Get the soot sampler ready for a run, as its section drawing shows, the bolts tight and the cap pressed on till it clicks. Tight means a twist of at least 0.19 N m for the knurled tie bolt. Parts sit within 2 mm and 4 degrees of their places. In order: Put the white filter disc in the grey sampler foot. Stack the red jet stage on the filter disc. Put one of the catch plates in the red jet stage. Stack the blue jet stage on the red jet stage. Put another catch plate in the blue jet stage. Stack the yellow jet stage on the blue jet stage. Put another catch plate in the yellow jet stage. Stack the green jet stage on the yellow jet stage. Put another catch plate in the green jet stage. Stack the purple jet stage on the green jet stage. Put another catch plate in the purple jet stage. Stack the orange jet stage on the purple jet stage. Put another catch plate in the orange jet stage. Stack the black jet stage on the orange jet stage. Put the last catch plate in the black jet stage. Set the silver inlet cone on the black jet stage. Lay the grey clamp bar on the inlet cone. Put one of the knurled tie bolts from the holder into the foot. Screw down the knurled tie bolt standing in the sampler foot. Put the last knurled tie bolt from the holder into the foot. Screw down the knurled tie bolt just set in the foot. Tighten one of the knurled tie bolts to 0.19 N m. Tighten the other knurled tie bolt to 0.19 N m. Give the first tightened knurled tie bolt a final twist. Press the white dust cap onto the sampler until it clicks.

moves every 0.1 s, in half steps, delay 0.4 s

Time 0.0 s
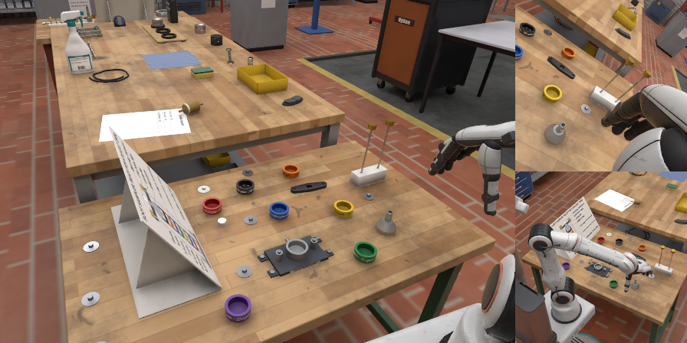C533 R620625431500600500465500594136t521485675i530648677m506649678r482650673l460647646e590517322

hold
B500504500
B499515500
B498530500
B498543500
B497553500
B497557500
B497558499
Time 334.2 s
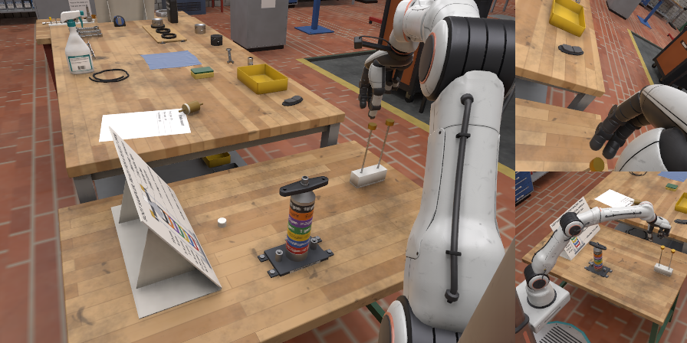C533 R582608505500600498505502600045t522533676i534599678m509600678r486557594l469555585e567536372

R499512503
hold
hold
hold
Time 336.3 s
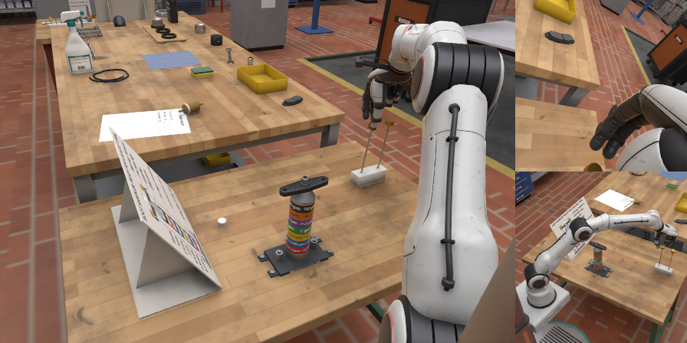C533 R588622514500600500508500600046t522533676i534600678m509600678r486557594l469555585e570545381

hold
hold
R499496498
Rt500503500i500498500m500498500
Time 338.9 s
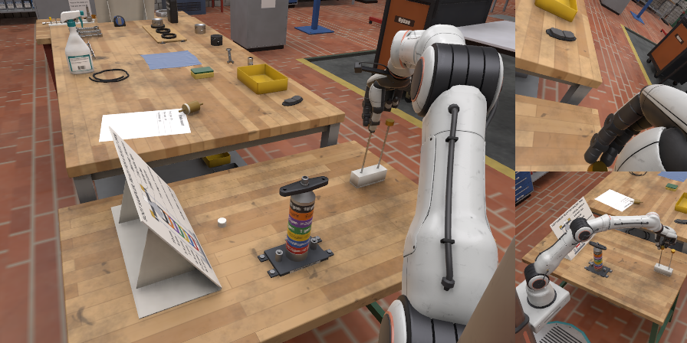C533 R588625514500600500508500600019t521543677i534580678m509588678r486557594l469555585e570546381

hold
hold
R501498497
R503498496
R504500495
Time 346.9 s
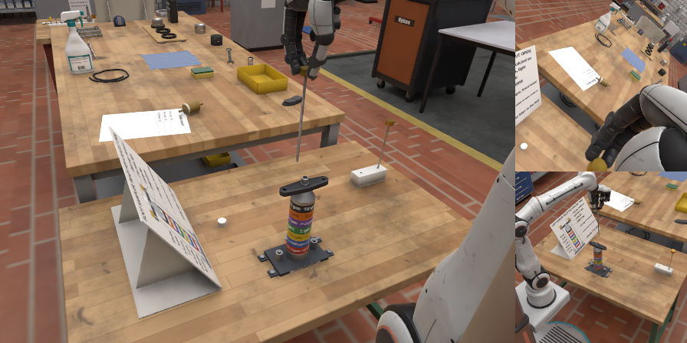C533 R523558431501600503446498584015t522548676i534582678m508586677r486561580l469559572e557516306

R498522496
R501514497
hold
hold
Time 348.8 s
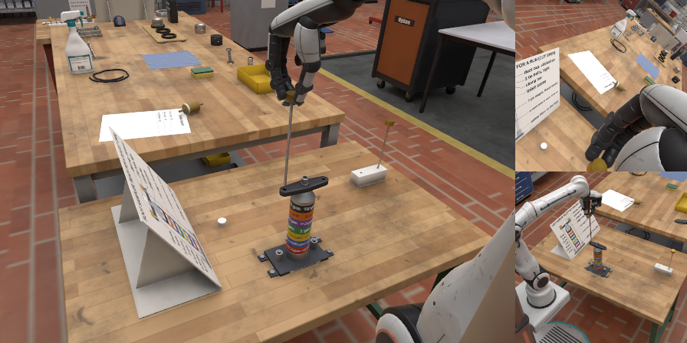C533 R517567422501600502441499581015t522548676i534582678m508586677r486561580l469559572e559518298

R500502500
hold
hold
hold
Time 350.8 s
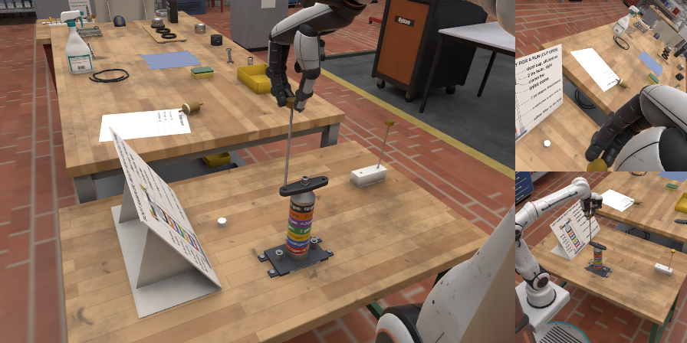C533 R518570422501600500441500581015t521548677i534581678m509586677r486561580l469559572e558517299

hold
hold
hold
R502500499t502521493m500486493
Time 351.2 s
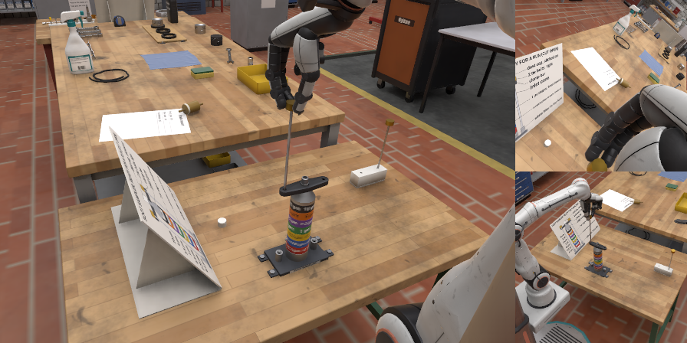C533 R517571422501600500441500581015t521548677i534581678m509586677r486561580l469559572e558517299

R502504499
R502510499
R500514500
R499520498
R501522497
R502524499
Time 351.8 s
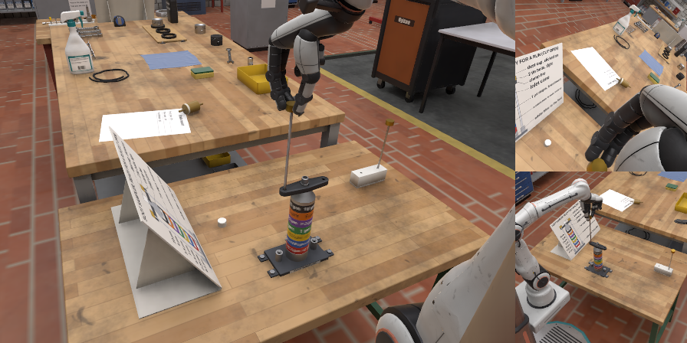C533 R518572422501600500441500581015t521547677i534581678m510586677r486561580l469559572e558517299

R502524499
R500524500
R500524500
R502524499
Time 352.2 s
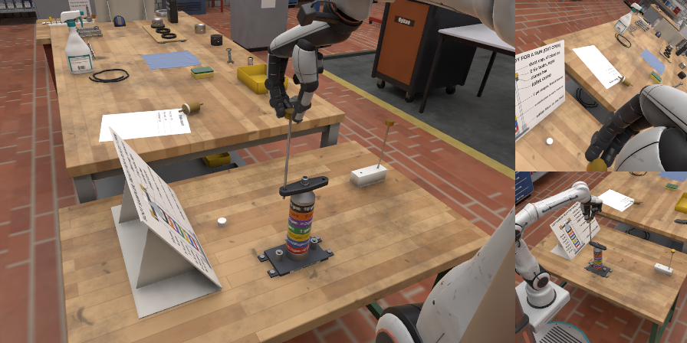C533 R517576422501600500441500581015t521547677i534581678m510586677r486561580l469559572e558518298

R502524499
R502524499
R502522499
R502524499
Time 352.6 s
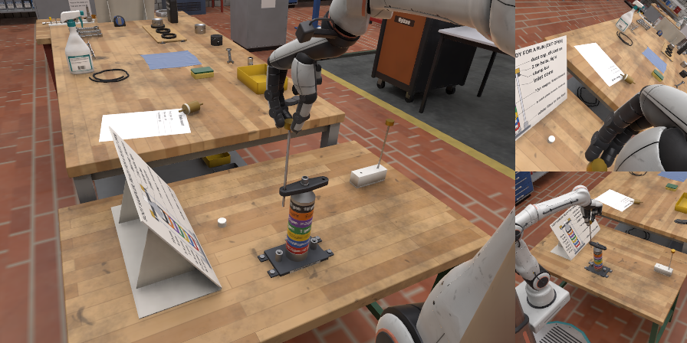C533 R517582422501600500441500581015t521547677i534581678m510586677r486561580l469559572e558517298

R499522498
R499520498
R500516500
R502512499
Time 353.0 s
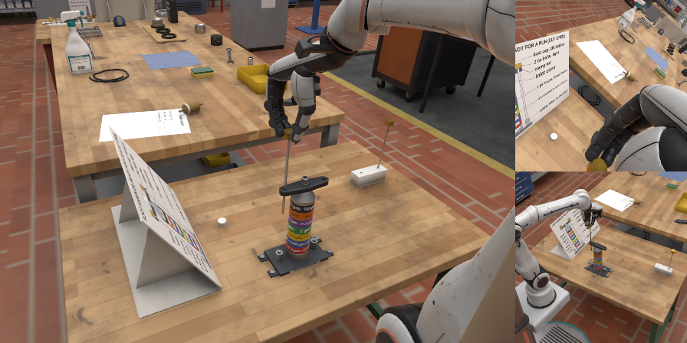C533 R518587422501600500441500581015t521547677i534581678m510586677r486561580l469559572e558517298

R502506499
R502502499
hold
hold
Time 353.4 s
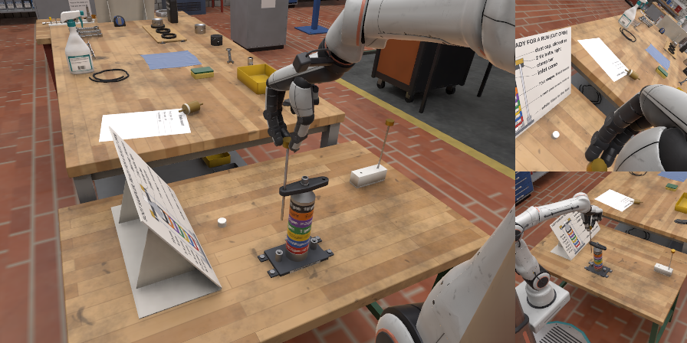C533 R517592422501600500441500581015t521547677i534581678m510586677r486561580l469559572e558517299

hold
R499500498499500498500
R500504500
R500510500
R502516499498500501500t503521493i498493497
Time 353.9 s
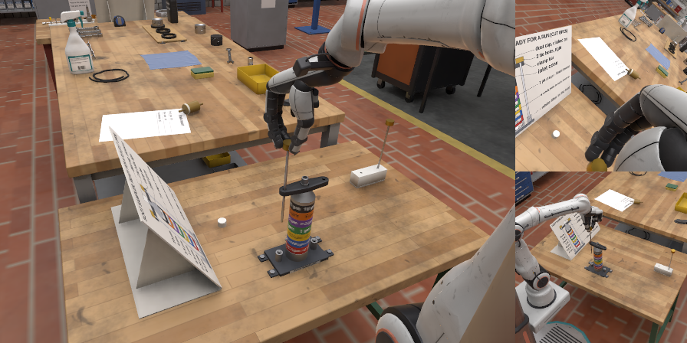C533 R517593422501600500441500581015t521547677i534581678m510586677r486561580l469559572e558517299

R502520499
R503522501
R502524499
R500524500
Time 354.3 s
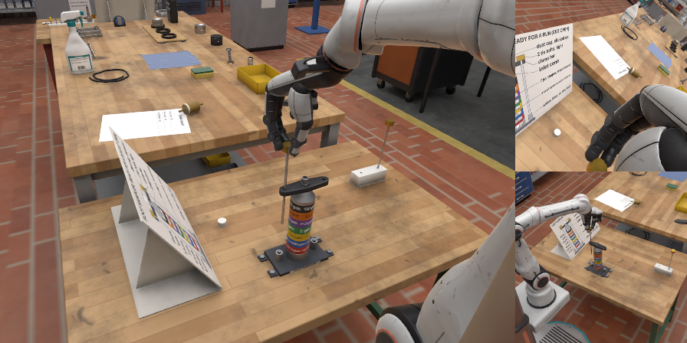C533 R517595422502600500441501581015t521547677i534581678m510586677r486561580l469559572e558517299

R500524500500500500500
R502524499
R502524499
R500524500
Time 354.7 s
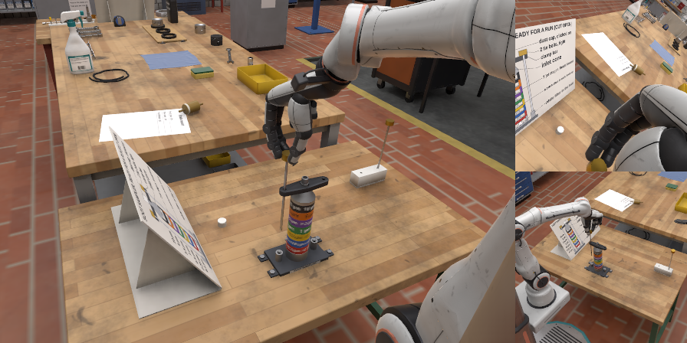C533 R517600422502600499441502581015t523547677i534582677m510586677r486561580l469559572e558517301

R500524500
R502524499
R502524499
R502524499t500521493
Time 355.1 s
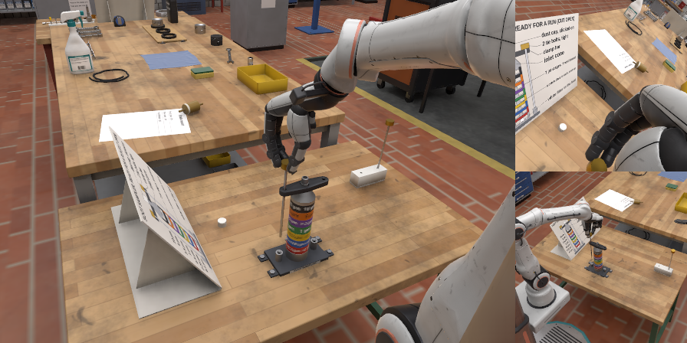C533 R517606422502600499441502581015t523547677i534582677m510586677r486561580l469559572e558517302

R502522499
R499518498
R500512500
R502506499
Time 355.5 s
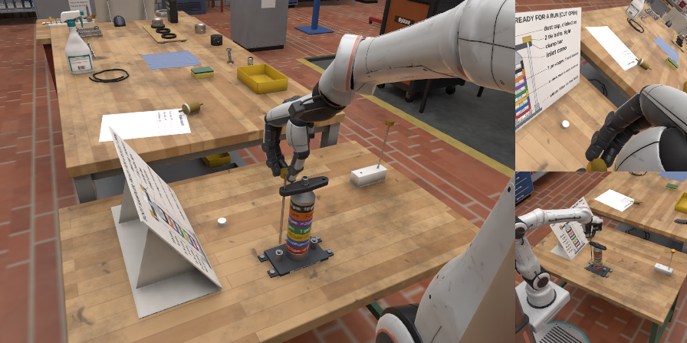C533 R517611422502600499441502581015t523547677i534582677m510586677r486561580l469559572e558517304

hold
hold
hold
R500500500
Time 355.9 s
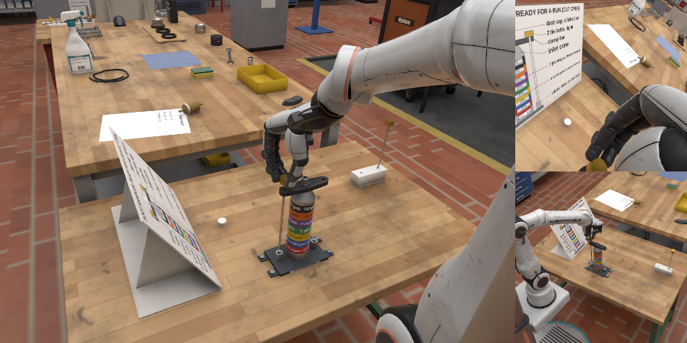C533 R517615422502600499441502581015t522547677i534582677m510586677r486561580l469559572e557516305

R500504500
hold
R502504499
R502504499498500501500
R500504500
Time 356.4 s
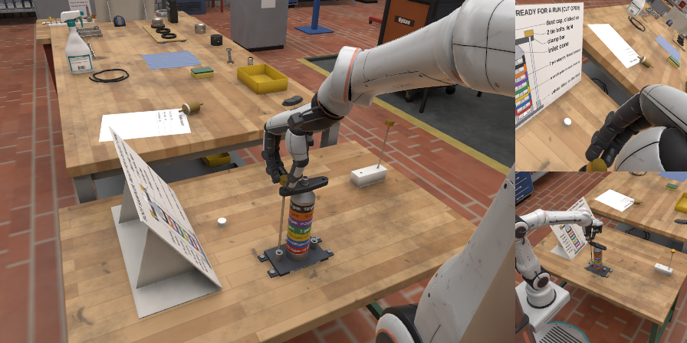C533 R517616422502600499441502581015t522547677i534582677m510586677r486561580l469559572e557516305

R500502500
R500504500
R502504499
R502502499
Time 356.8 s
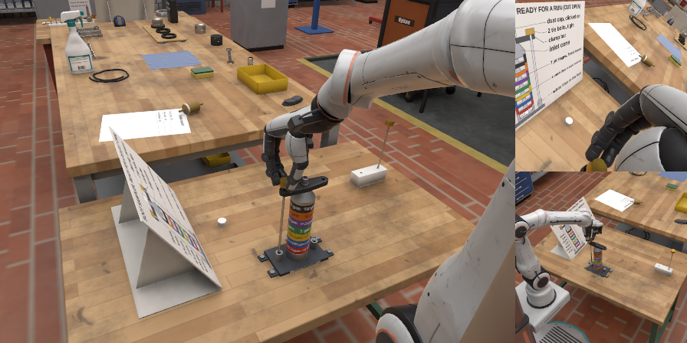C533 R517617422501600498441502581015t522547677i534582677m510586677r486561580l469559572e557516306

R502502499
hold
hold
R499500498
